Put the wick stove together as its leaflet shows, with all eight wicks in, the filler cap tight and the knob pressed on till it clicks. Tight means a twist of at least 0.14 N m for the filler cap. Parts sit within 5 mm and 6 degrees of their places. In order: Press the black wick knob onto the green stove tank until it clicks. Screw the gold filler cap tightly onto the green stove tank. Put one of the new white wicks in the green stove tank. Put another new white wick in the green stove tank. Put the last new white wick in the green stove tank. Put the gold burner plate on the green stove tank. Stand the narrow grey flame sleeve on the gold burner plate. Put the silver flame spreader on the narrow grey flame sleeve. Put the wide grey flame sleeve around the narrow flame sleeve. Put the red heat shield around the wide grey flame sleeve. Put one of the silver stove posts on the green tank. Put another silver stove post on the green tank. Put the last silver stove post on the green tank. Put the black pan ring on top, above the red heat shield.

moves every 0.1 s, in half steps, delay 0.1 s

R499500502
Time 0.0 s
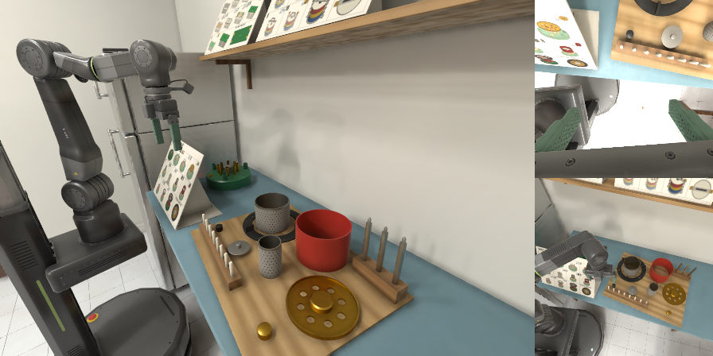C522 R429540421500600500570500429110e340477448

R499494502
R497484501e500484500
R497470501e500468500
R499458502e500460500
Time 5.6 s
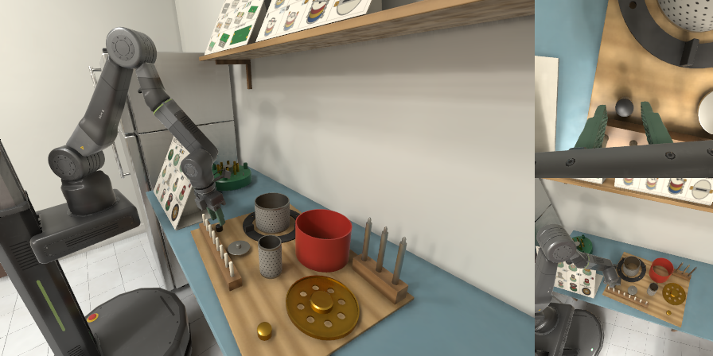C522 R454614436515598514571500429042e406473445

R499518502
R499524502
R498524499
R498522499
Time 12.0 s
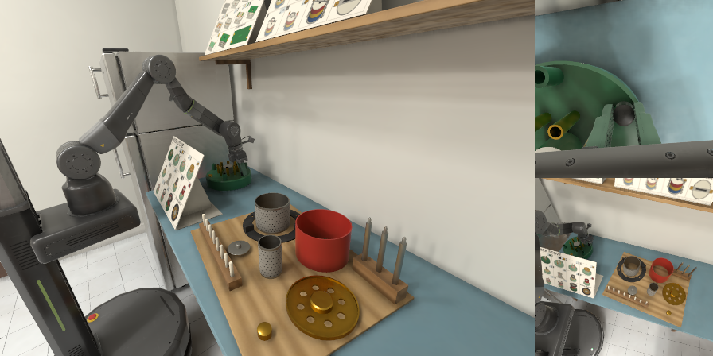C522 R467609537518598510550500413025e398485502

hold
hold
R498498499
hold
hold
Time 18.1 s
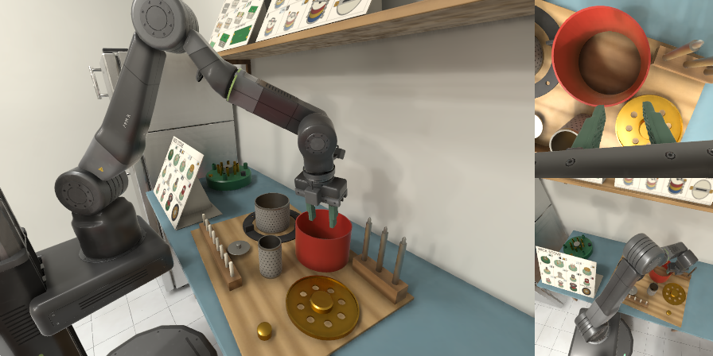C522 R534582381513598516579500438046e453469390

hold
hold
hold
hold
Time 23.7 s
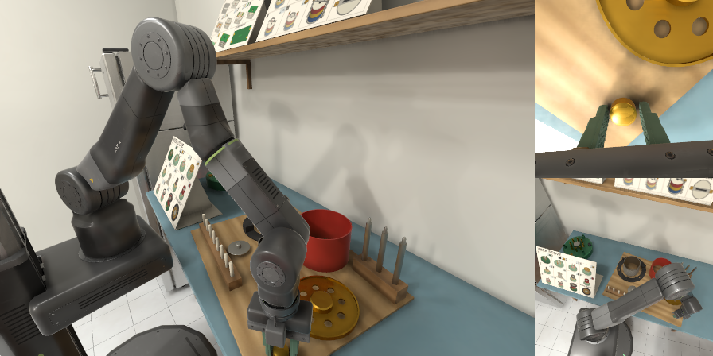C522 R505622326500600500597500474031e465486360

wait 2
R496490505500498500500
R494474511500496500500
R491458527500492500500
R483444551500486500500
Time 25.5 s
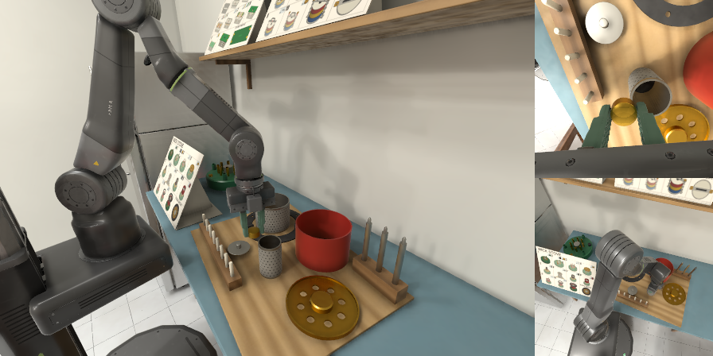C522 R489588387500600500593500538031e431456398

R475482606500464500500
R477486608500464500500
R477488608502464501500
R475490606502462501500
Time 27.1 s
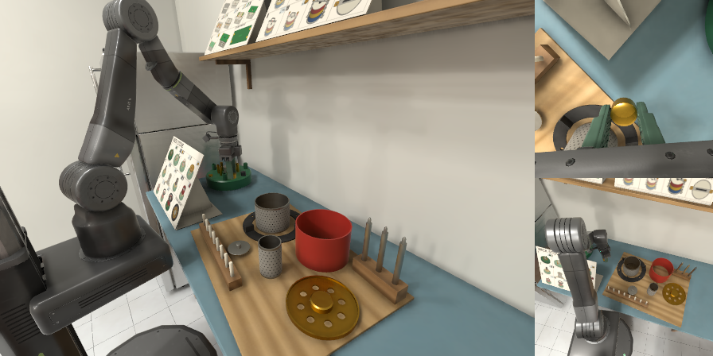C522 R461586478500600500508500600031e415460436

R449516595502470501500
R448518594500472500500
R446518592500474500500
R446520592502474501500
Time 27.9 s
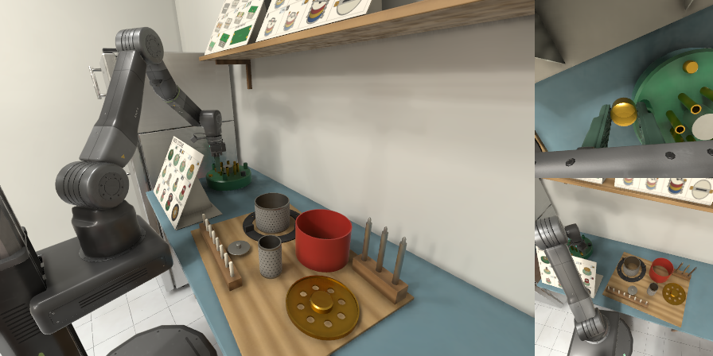C522 R437595519500600500468501595031e405474461

R447526577502498501500
R455526565
R467524548
R480522529
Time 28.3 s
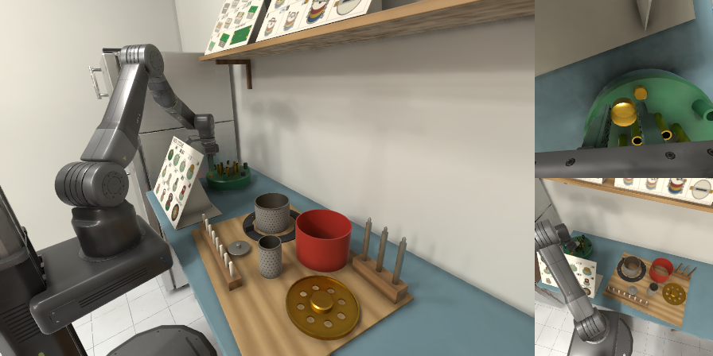C522 R426601535500600500465500594031e400483471

R490514511
hold
hold
R501498498
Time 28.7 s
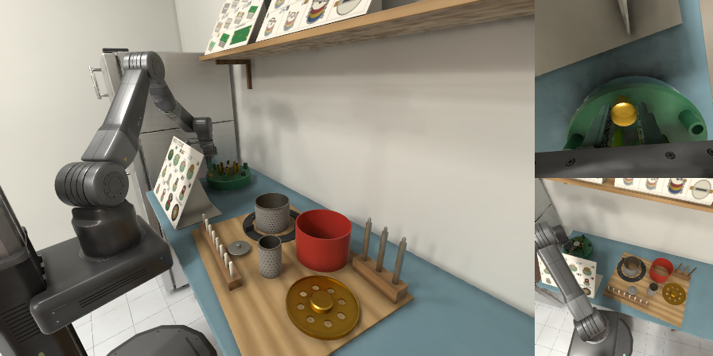C522 R424604538500600500466500594031e399484473

hold
R501502496
R499508496
R499514496
R499514496
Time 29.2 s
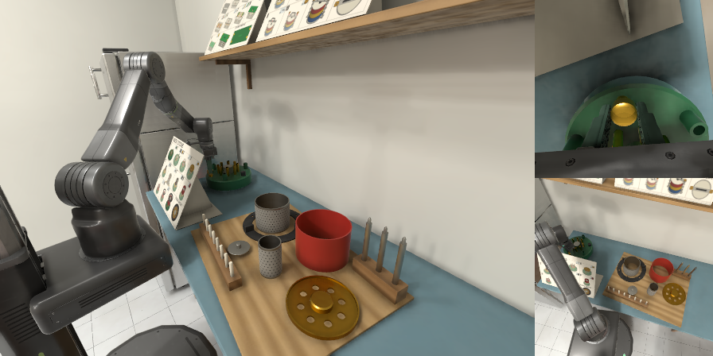C522 R424606538500600500466500594031e399485473

R501512496
R501510498
R501506498500510500500
R501502498500532500500
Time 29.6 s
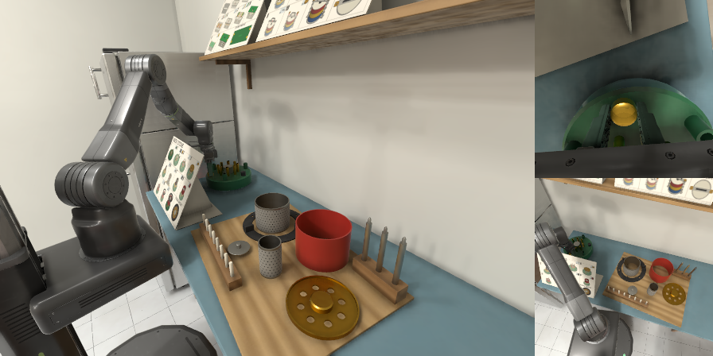C522 R424608538500600500466500594031e400487474

R501502498500560500500
R501502498500586500500
R501502498500602500500
R501502498500608500500
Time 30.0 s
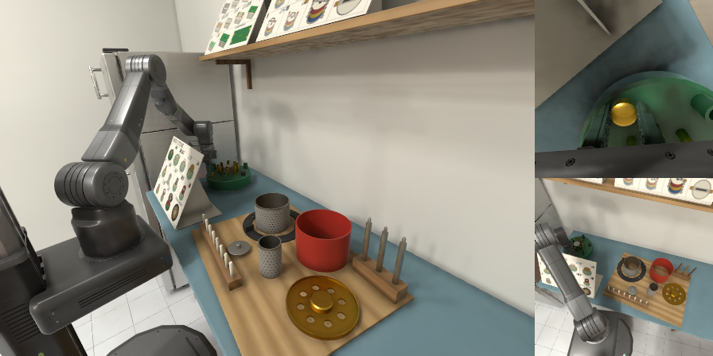C522 R424609538500600500517500599031e400487474

R501502498500608500500
R501502498500606500500
R501502498500606500500
R501502498500608500500
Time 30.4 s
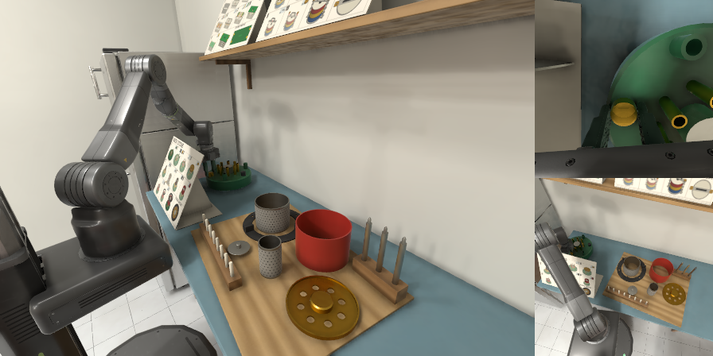C522 R425609538500600500577500564031e400487474

R501502498500608500500
R501502498502608501500
R501502498502606501500
R501502498500606500500
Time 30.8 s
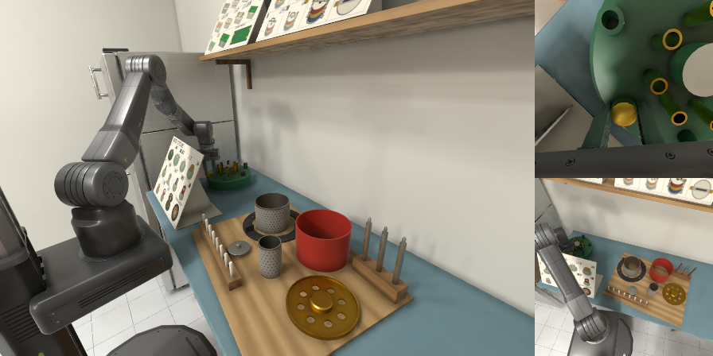C522 R425609538500600500598500479031e400487474

R501502498500608500500
R501502498502608501500
R501502498500608500500
R501502498500608500500
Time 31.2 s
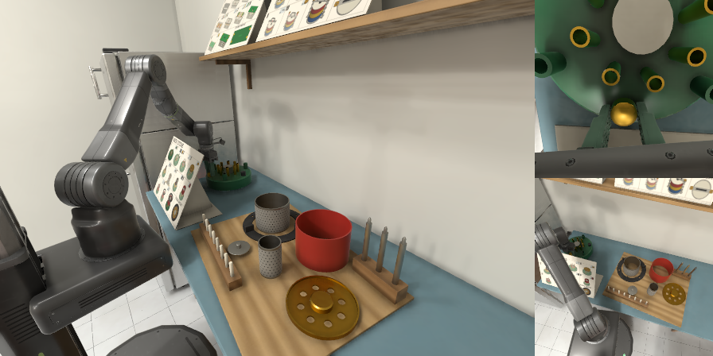C522 R425609538500600500552500415031e400487475

R501502498502606501500
R501502498500606500500
R501502498500608500500
R500502500500608500500
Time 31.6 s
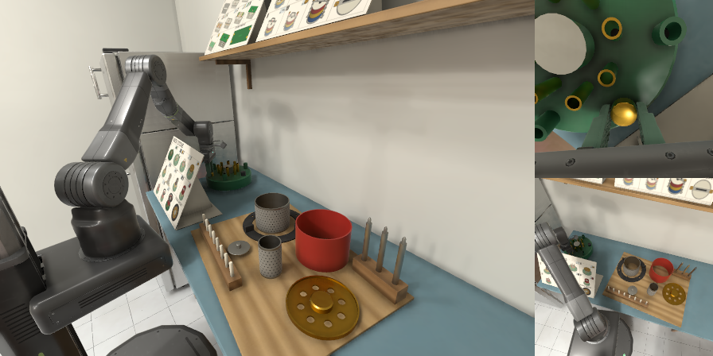C522 R425609538500600500485500401031e400487475

R500502500500596500500
R500502500501574498500
R500502500501546498500
R500502500502520501500
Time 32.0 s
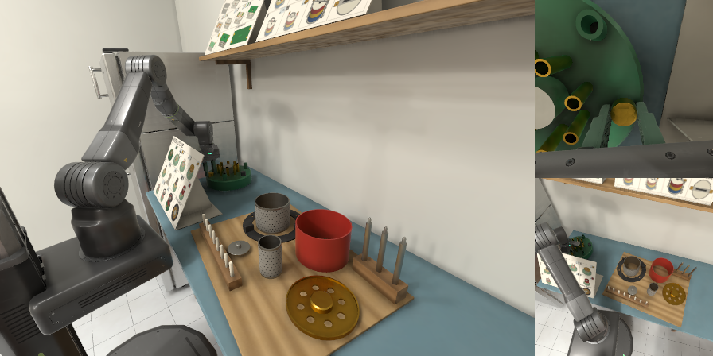C522 R425609538500600499423500437031e400487475

R500502500502506501500
hold
hold
R501498498500500500500
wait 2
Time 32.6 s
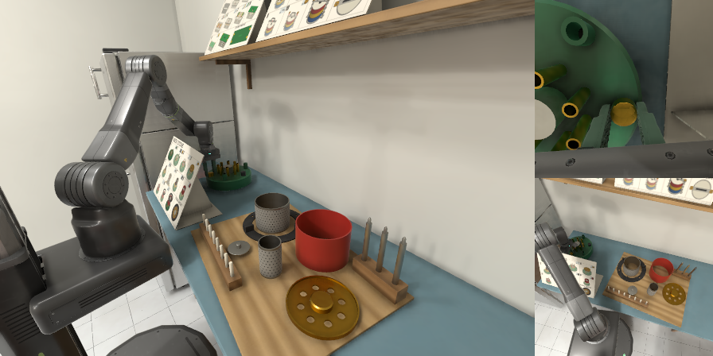C522 R425609538500600499420500441031e400487475

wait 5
R501498498500500500515
R501498498500500500511
hold
hold
hold
R499498496
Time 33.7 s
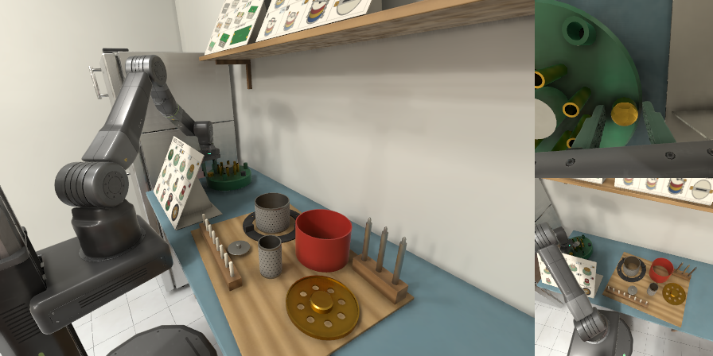C522 R425609538500600499420500440042e400487475

R499498496500496500500
R499500497502476501500
R500502500502452501500
R500500500500424500500
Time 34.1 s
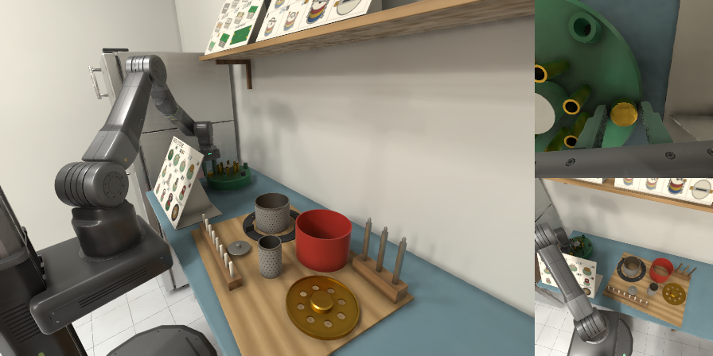C522 R425609538500600500432500427042e400487475

R499498497500404500500
R499498497500396500500
R501498498500394500500
R501498498500394500500
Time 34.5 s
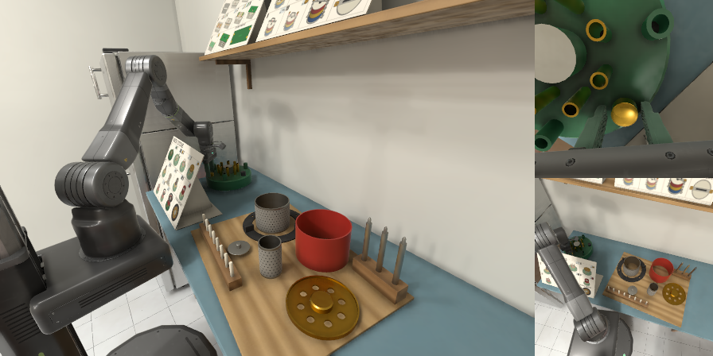C522 R425609538500600500502500400042e400487475

R499498497500394500500
R499498496500394500500
R501498496502394501500
R501498498502394501500
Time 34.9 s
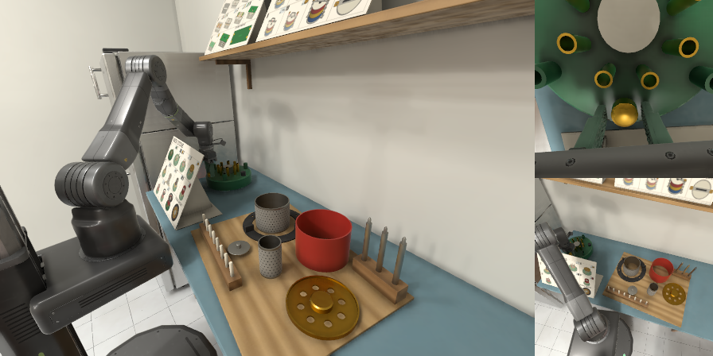C522 R425609538500600500574500432042e400487475

R499498497500394500500
R499498497500394500500
R501498498500394500500
R501498498500394500500
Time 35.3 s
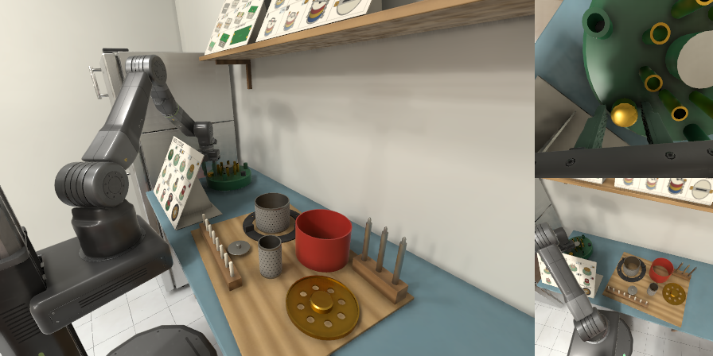C522 R424609538500600500600500496042e400487475

R501498498500394500500
R501498498500394500500
R499498496500394500500
R499498497501396498500
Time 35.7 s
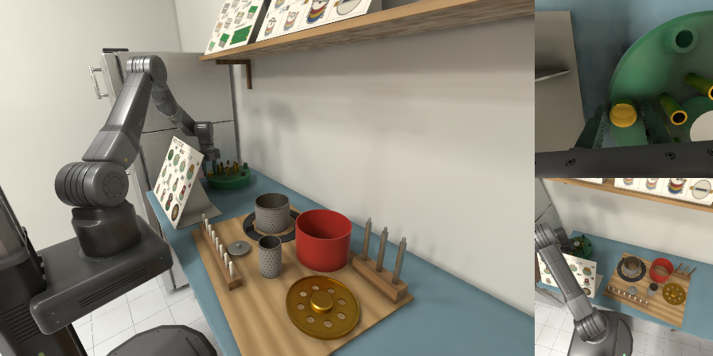C522 R425609538499600499564501576042e400487475

R501496498503396499500
R501496498500394500500
R501498496500398500500
R499500497500418500500
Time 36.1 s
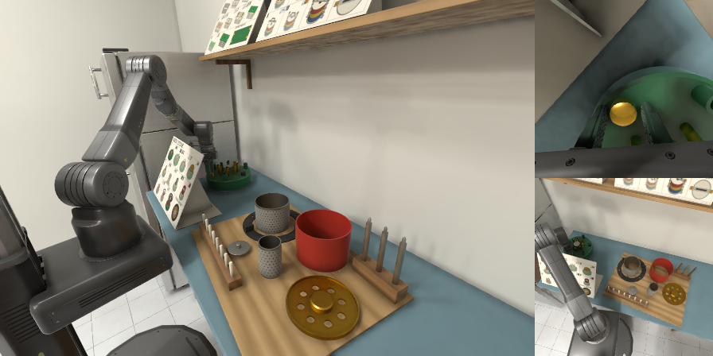C522 R425609538500600499500501600042e400487475

R499498497500444500500
R499498497500470500500
hold
R501498498
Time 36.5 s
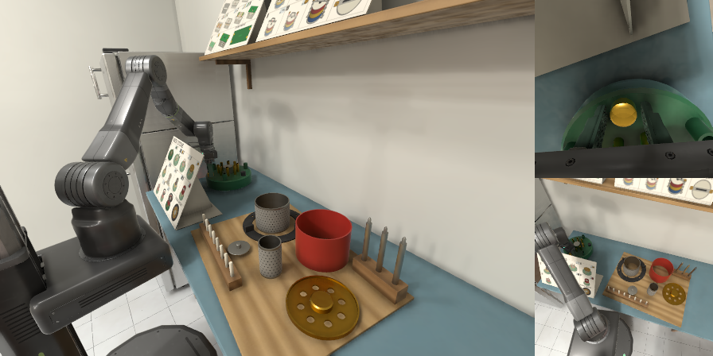C522 R424609538500600499465501594042e400487475

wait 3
R501498496
R502498494
hold
R499496496
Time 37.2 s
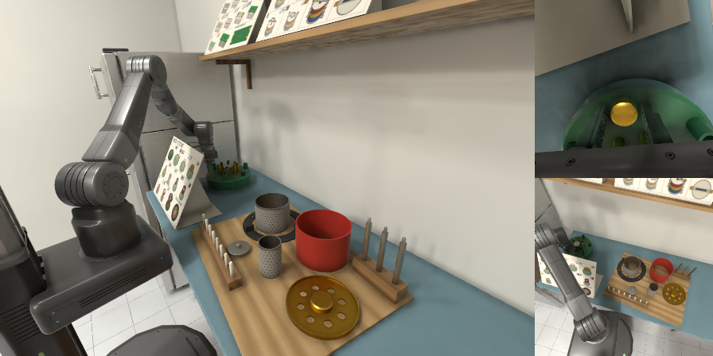C522 R425609537500600499465501594042e400487475

hold
hold
R501500498500500500477
hold
